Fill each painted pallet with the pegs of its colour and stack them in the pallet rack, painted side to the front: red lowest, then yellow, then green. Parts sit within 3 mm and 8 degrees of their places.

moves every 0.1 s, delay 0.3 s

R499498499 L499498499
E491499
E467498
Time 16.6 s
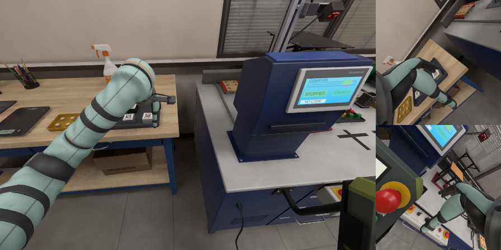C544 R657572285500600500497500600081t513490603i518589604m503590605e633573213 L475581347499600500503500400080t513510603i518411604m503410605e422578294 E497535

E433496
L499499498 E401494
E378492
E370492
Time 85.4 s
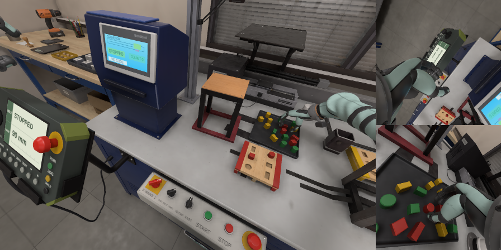C544 R621614368500600500447500585029t513518604i520560605m505560605e619554280 L433519310549562562538421549030t513482604i520439605m506439605e389500235 E488532

Rt500504499i500496499m500496499
Rt500501500i500498500m500498500
Rt500502500i500498500m500499500
R499492499t501507498i499496499m500497499
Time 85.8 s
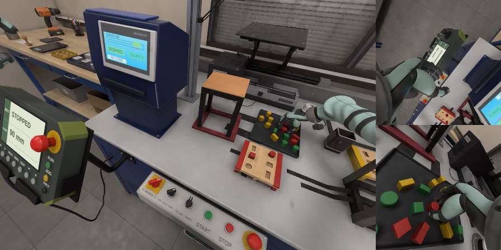C545 R621617367500600500447500585019t513523605i520555606m505555606e619557279 L433518310549562562538421549030t513482604i520439605m506439605e389499234 E488532

R499481499501499500500t501512497i499493498m500494498
R497470497501497500500t501513496i499493498
R494460494500494500500i499492498m500494498
R484465485500490500500t501508498i499494499m500497499
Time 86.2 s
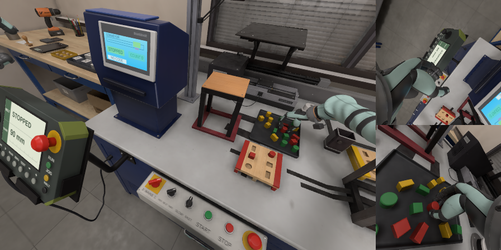C544 R621615367500600500447500585016t513525604i520554605m505553605e619557279 L433518310549562562538421549030t513482604i520439605m506439605e389499235 E488532

R469481472500487500500t501509497i499494498m500496498
R459494464499485500500t501511497i499493498m500495498
R456498461499484501500t502512497
R456498460500484501500e507481482
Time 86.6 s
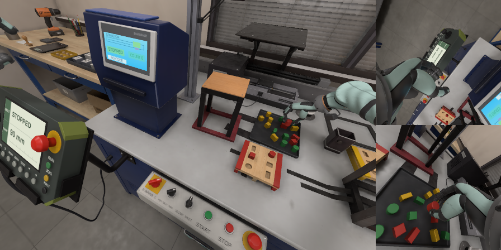C544 R615601363500600501437500578015t513525604i520554606m505552605e622550276 L433518310549562562538421549030t513482604i520439605m506439605e389499235 E488532

R455499460499483501500i498493498
R454498460499483501500
R455499460499483501500t501511497
R455499461499483501500i499493498m499496498
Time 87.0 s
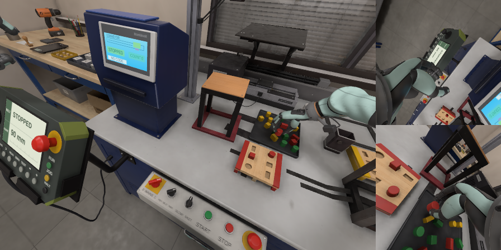C544 R596601347501600501421500561015t513525604i521553605m506552605e627541265 L433519310549562562538421549030t513482604i520439605m506439605e389500235 E488532

R455499461499482501500t501510497
R457500462499483501500m500496499
R461502465500484501500
R471507474500488501500
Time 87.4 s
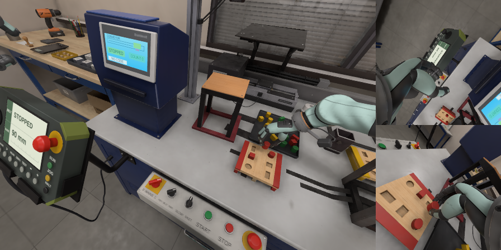C544 R576601330501600501408500539015t513525604i520554605m505552605e628536261 L433519310549562562538421549030t513482604i520439605m506439605e389499235 E488532

R485513487499492501500
R495513495t501508498i499495499m500497499
R499506498t501506499m500498499
R499500499500499500500
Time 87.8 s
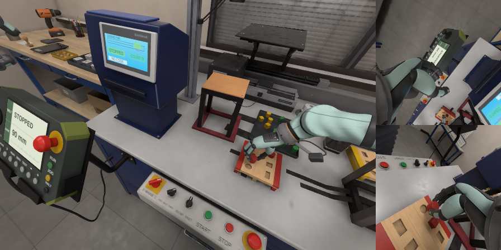C544 R562604318500600501402500519015t513525604i520554605m505552605e628537261 L433519310549561562538421549030t513482604i520439605m506439605e389500235 E488532

Ri499496498
Rt500505499i499496499m500499500
R501501499499500500500i499497499
R502505500497500500500
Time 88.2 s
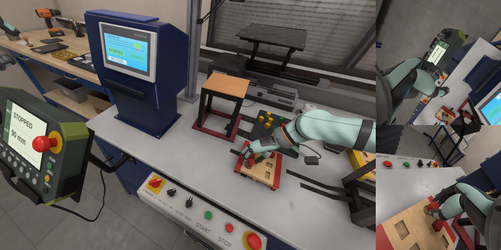C544 R561607318500600500401500516016t513524605i520553606m506552605e628539263 L433519310549562562538421549030t513482604i520439605m506439605e389499235 E488532

R502507501497500500500
R501506500t501505499
R500505499
R500505498i500497499
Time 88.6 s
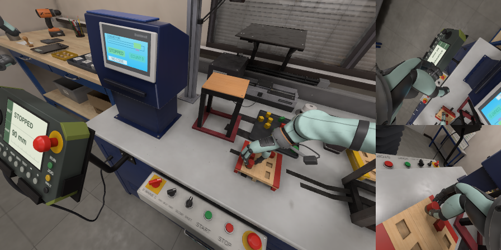C544 R562609318500600497401500516016t512524605i520554606m506553605e628541264 L433519310549561562538421549030t513482604i520439605m506439605e389500235 E488532

R500503499
hold
hold
hold
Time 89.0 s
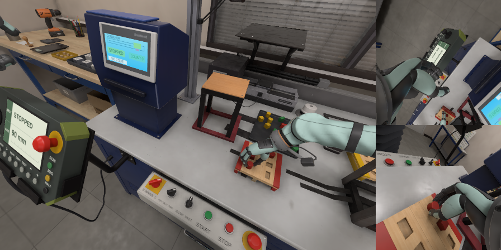C544 R562612318500600496401500516016t513524605i520554605m506553605e628543265 L433519310549561562538421549030t513482604i520439605m506439605e389499235 E488532

R499499498t500502499i500498499m500499499
Rt499500500i499500500m500499500
Rt500499500i500501500m500501500
R500498499t500499500i500502500m500502500
Rt500498500i500503500m500503500
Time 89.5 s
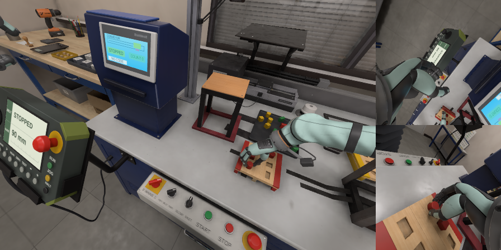C544 R562612318500600496401500516016t513524605i520554605m506553605e628543265 L433519310549561562538421549030t513482604i520439605m506439605e389499235 E488532

Rt500497500i500503500m500504500
Rt500495500i500505500m500506500
Rm500505500
Ri500502500
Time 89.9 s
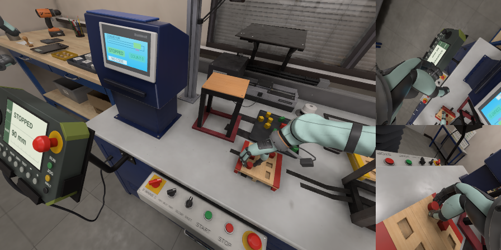C544 R562612318500600496401500516020t512522605i520556605m506555605e628543265 L433519310549561562538421549030t513482604i520439605m506439605e389499235 E488532

hold
R500491499500502500500
R500479499500504500500
R507473506500512500500
